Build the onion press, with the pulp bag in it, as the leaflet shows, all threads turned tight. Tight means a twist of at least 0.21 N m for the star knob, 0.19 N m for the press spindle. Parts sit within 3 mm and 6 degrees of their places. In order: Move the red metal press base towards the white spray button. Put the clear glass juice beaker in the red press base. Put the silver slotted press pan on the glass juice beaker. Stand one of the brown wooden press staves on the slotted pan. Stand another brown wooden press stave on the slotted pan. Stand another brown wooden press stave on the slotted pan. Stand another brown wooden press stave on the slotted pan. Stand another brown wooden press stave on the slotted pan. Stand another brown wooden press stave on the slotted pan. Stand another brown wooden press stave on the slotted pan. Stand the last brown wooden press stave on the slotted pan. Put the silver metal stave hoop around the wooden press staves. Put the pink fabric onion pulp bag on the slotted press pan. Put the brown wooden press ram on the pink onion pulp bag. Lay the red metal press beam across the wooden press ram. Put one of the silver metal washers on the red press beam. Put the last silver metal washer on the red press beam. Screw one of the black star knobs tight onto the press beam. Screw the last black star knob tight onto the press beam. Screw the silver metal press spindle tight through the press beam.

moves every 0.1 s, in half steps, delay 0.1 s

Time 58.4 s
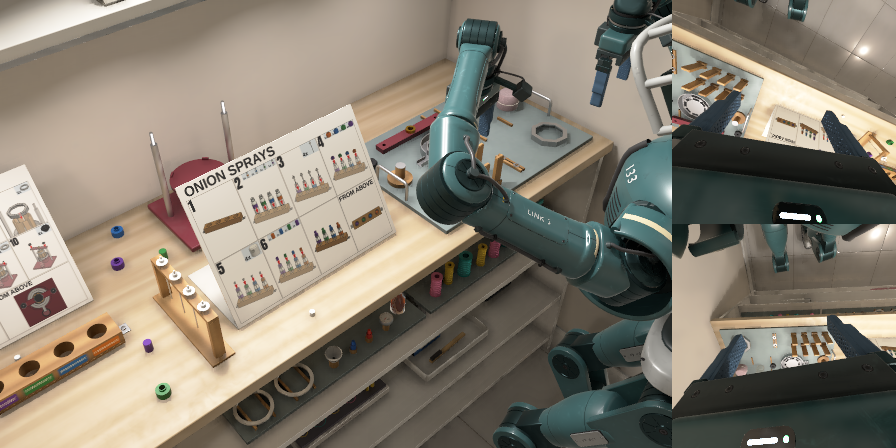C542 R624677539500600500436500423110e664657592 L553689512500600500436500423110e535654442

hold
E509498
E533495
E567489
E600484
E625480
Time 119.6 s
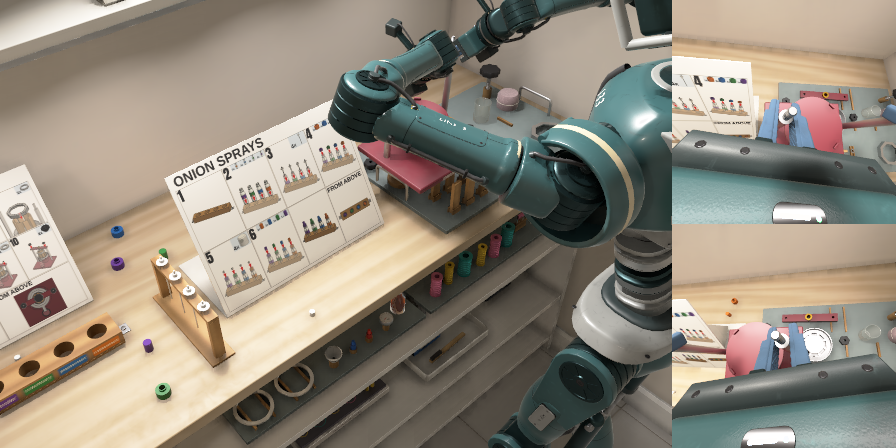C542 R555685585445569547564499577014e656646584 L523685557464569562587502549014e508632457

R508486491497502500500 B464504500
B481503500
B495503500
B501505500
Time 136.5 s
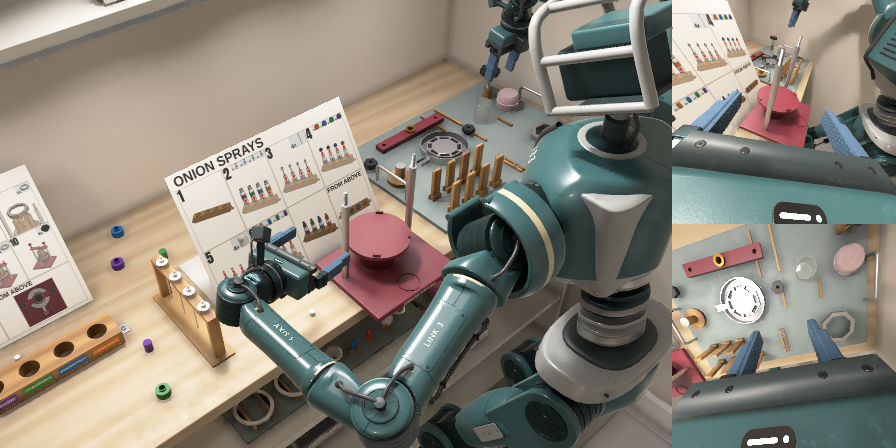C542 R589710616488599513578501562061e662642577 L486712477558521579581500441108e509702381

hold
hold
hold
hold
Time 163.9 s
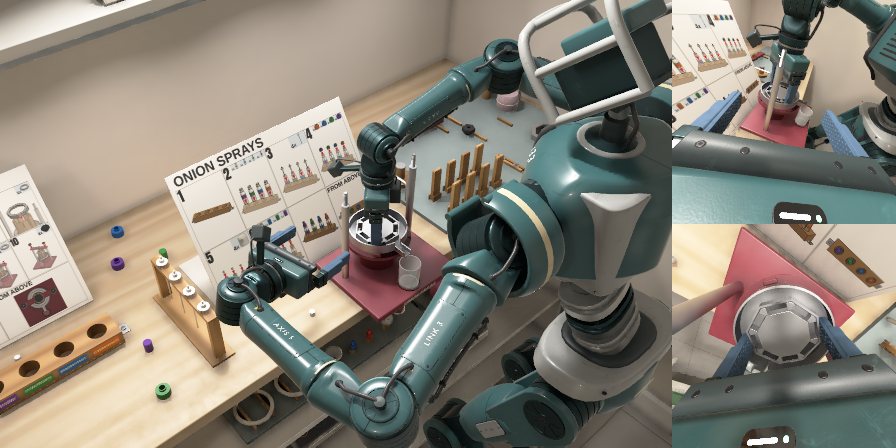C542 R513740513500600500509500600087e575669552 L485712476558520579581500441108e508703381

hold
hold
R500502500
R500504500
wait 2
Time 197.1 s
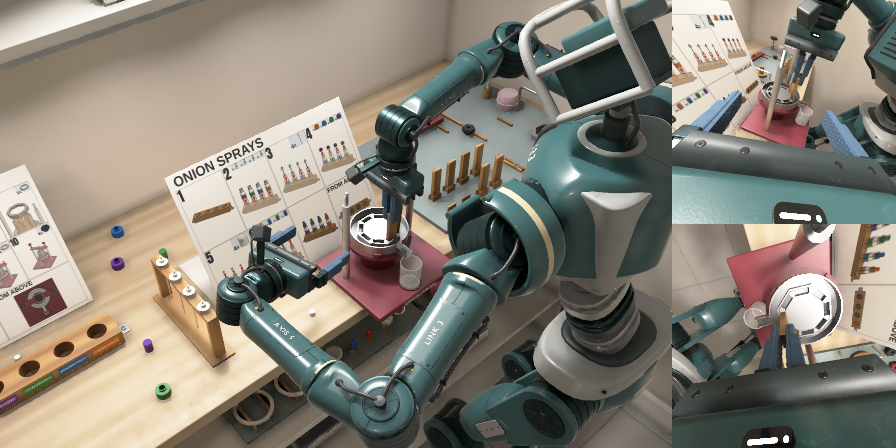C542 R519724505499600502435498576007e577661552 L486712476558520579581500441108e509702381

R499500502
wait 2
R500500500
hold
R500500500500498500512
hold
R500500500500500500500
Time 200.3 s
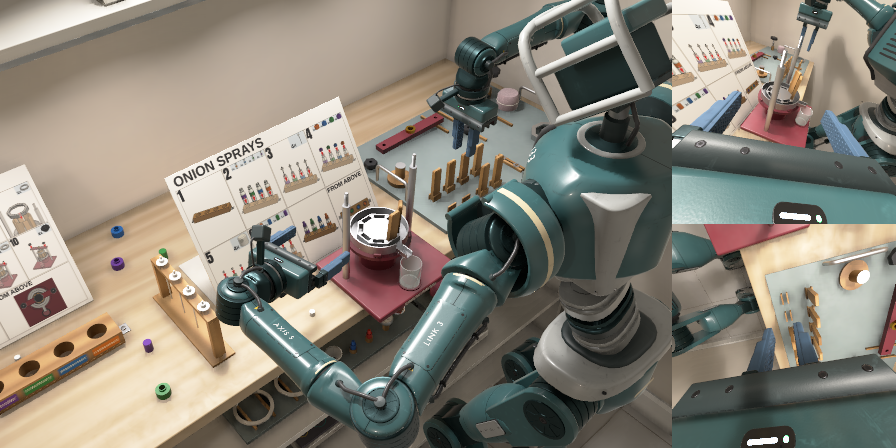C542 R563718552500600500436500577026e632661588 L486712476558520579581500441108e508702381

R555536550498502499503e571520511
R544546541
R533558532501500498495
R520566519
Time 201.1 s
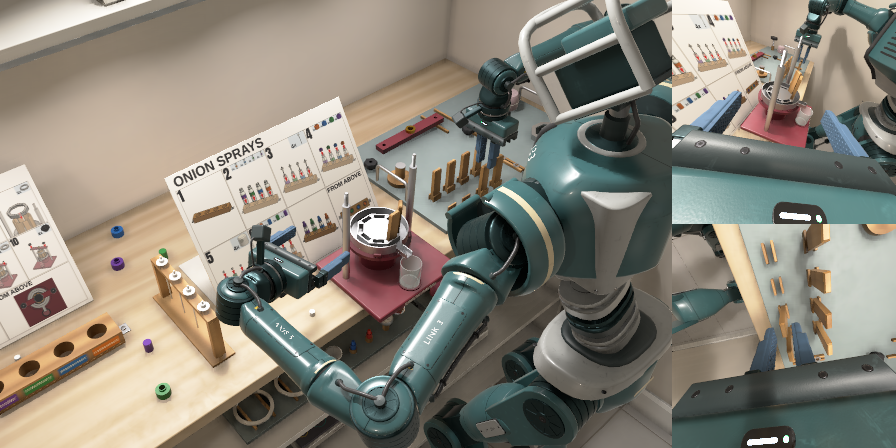C542 R576740564501600499437501577022e645673591 L486712476558520579581500441108e509702381

hold
R500500500502500501503
hold
R500500500500500500496
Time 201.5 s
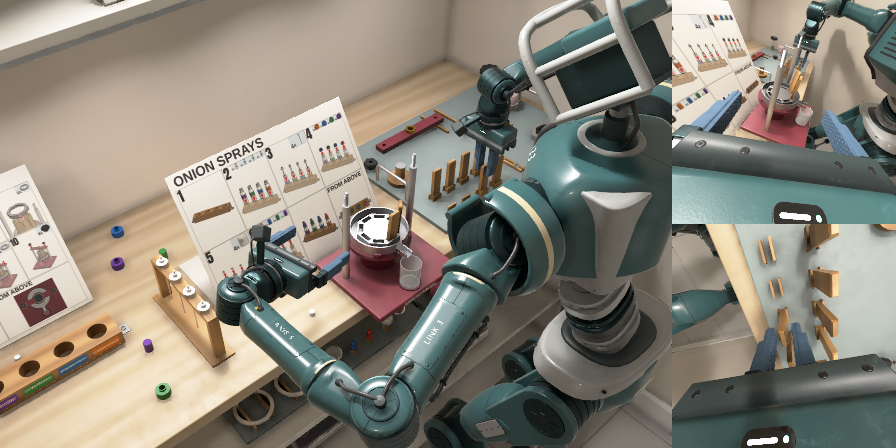C542 R576742564500600500437500577025e645674591 L485712476558520579581500441108e509702381

hold
hold
R500500500500500500494
hold
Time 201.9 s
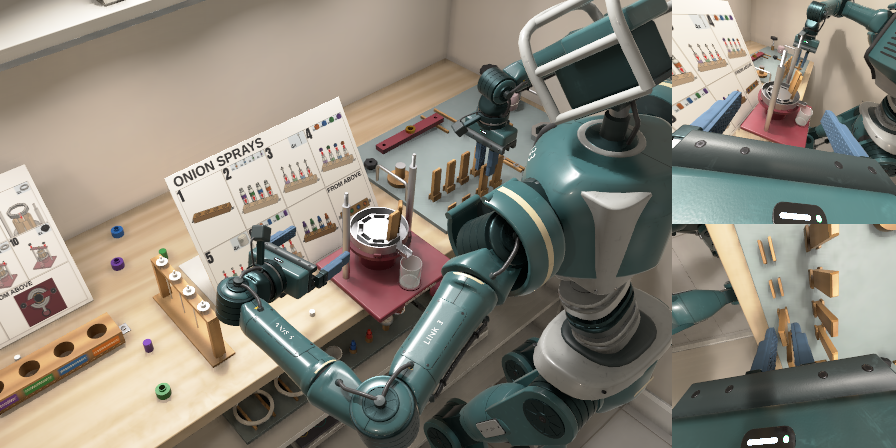C542 R576742564500600500437500577016e645674591 L485712476558520579581500441108e509702381

R500500500500500500495
hold
R500498500500500500497
hold
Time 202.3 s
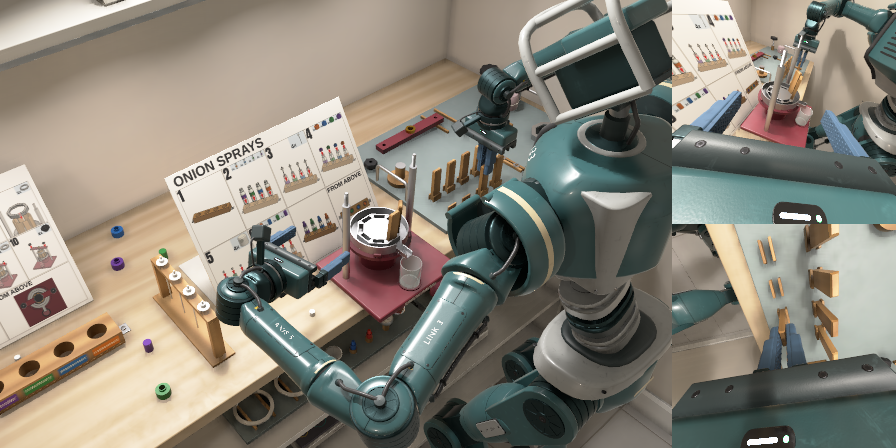C542 R576742564500600500437500577008e645674591 L485712476558520579581500441108e509702381

hold
hold
R500480500
R500458500
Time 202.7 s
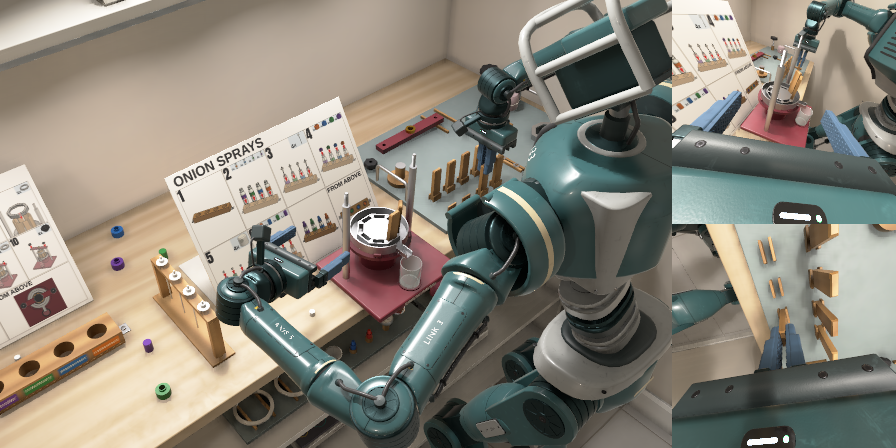C542 R576741564500600500437500577007e645673591 L485712476558520579581500441108e509702381

R500440500500502500500
R497434500502504501500e505464494
R494428498502510501500
R491426492503514503500
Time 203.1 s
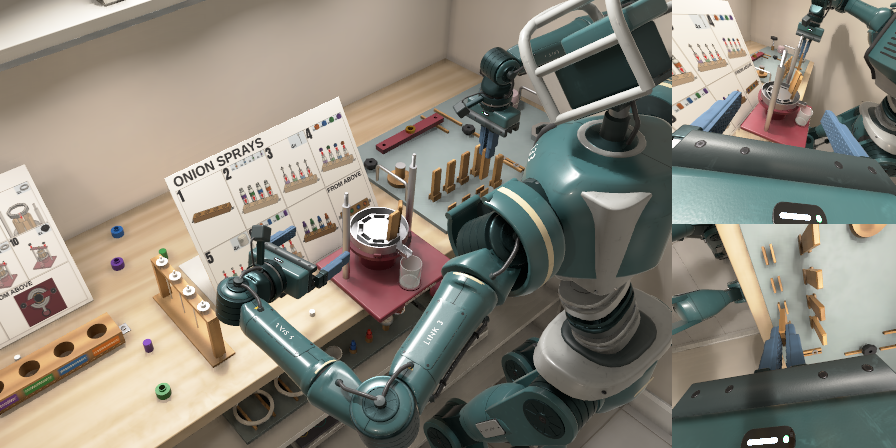C542 R575727564499600501439499580007e646666590 L485712476558520579581500441108e508702381

R484430482503518503500
R474438471502518501500
R462448458500518500500
R455458448500518500500
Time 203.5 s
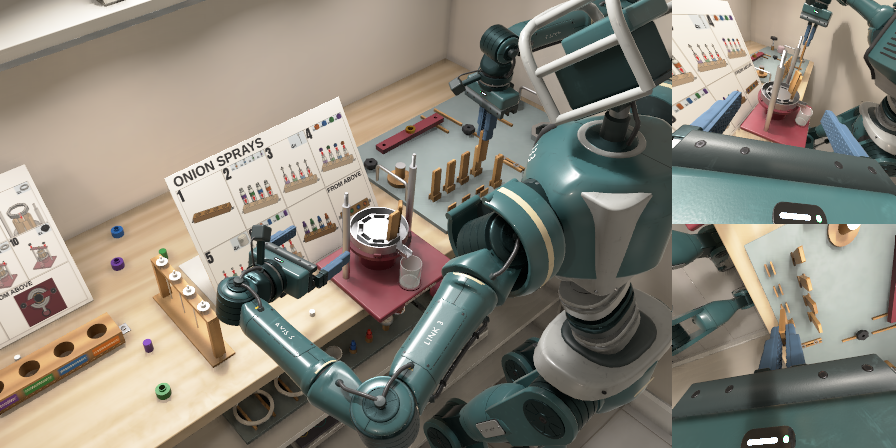C542 R571715559498600502449497586007e643661589 L486712476558520579581500441108e508702381

R448466440499518502500e431460480
R445468435499518502500
R444468436500520500500
R444470436500520500500
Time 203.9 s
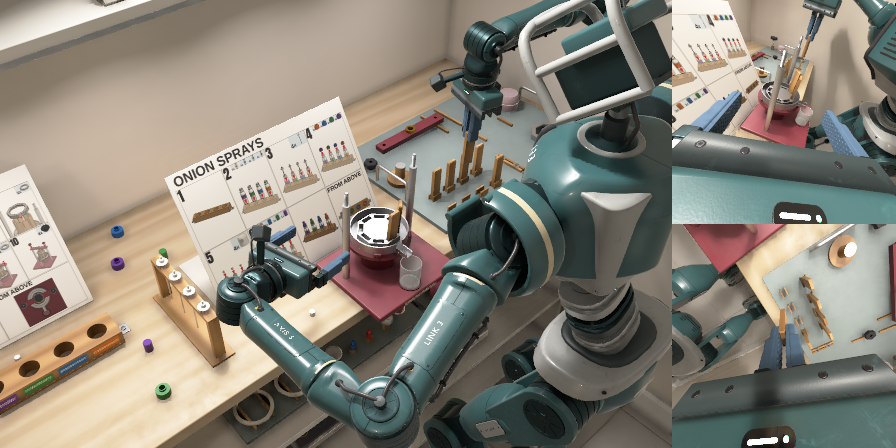C542 R559706545499600502463497593007e624651583 L486712476558520579581500441108e508702381

R445474435499520502500
R447478431499520502500
R447482431499522502500
R447486431499524502500
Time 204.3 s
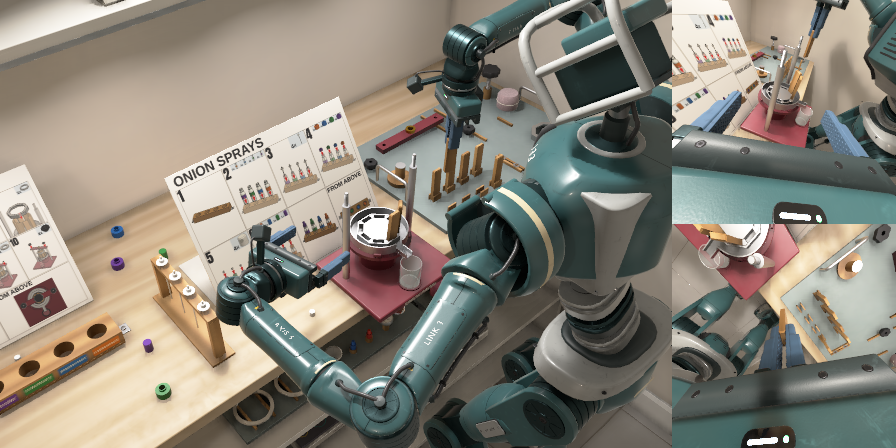C542 R549702532499600502475498597007e612647577 L486712476558520579581500441108e508702381

R443486433499524502500
R442488435499522502500e440480441
R437492438499520502500
R433496443502516501500
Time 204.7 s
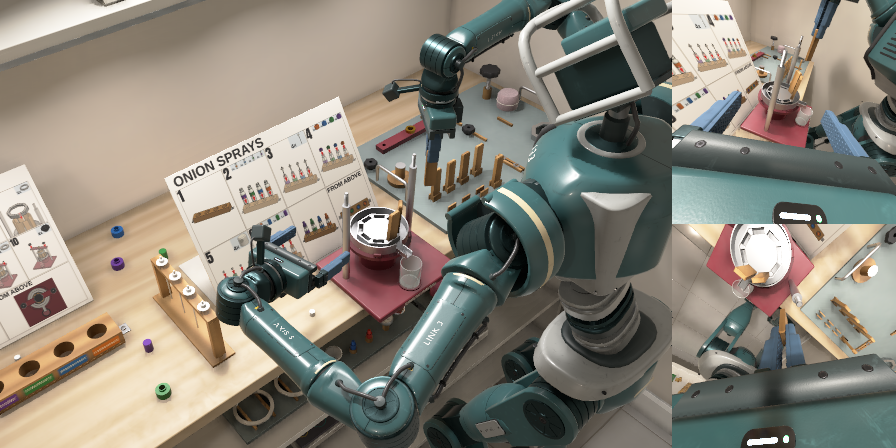C542 R535699517498600502494498600007e596642562 L486712476558520579581500441108e508702381

R429500448500512500500
R428504449499512502500
R431510454499512502500
R438518462500512503500
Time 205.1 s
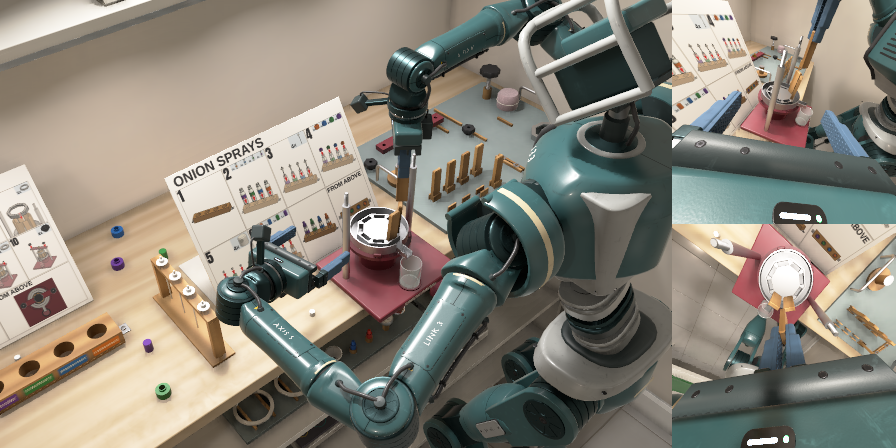C542 R521700506499600502503498600007e583644548 L485712476558520579581500441108e508702381

R453532475500508503500
R469546488
R483558496
R492564504500500500500
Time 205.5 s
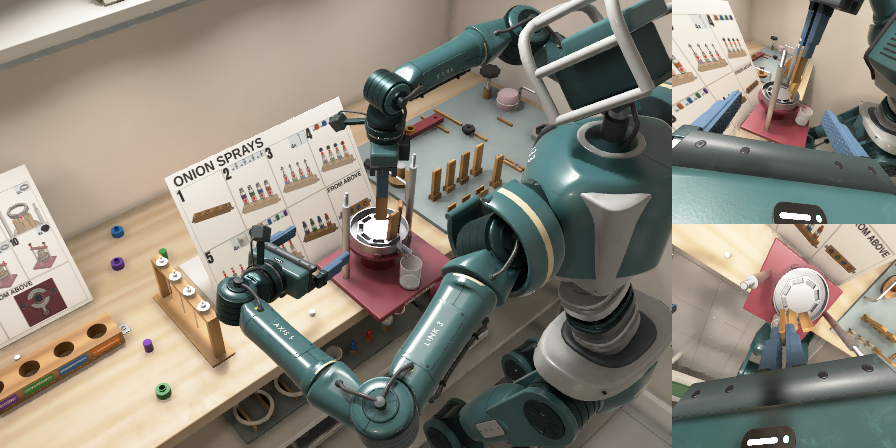C542 R513707502498600502507498600007e578648542 L486712476558520579581500441108e508702381

R497558507
R498548509
R501528506
R500510503
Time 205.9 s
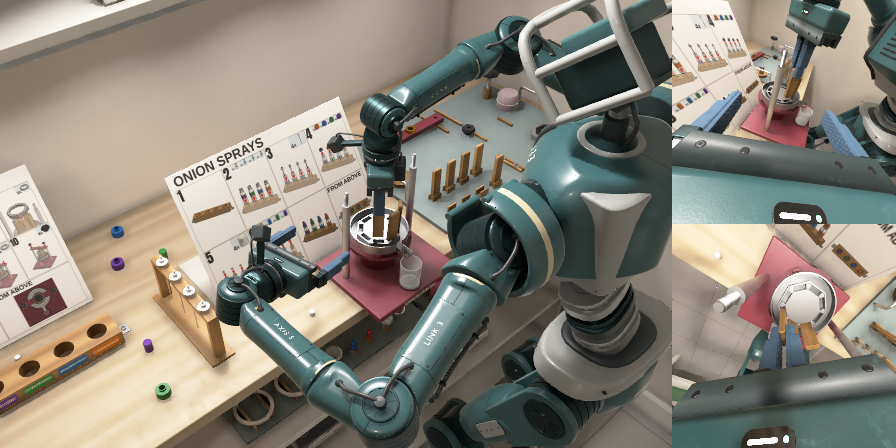C542 R513719504498600502507498600007e576654544 L485712476558520579581500441108e508702381

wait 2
R500500500
R500502500
R501506498
R503508500
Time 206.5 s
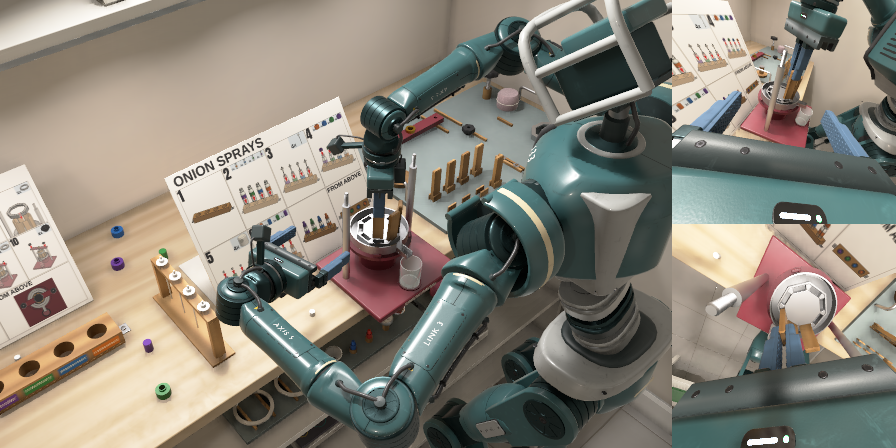C542 R513719504498600502507498600007e576655544 L485712476558520579581500441108e508702381

R501508498
R500506500
R501506498
R500508500
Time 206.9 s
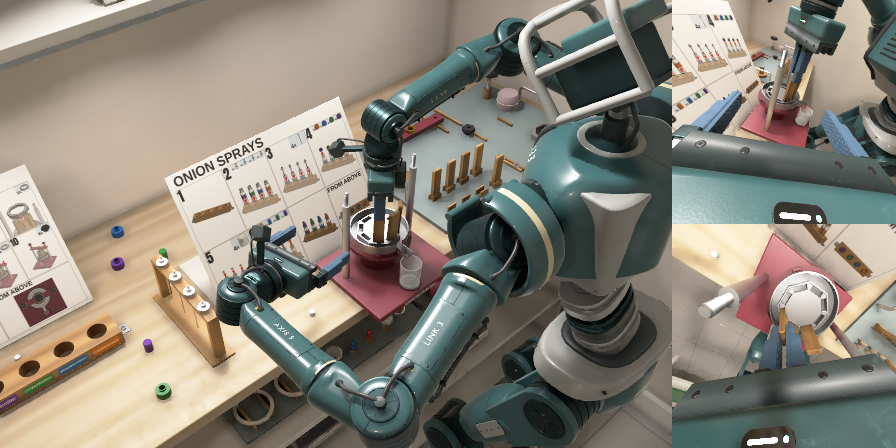C542 R513721503498600502507498600007e576655544 L485712476558520579581500441108e508702381

R500508500
R500506500
R500504500
R500504500
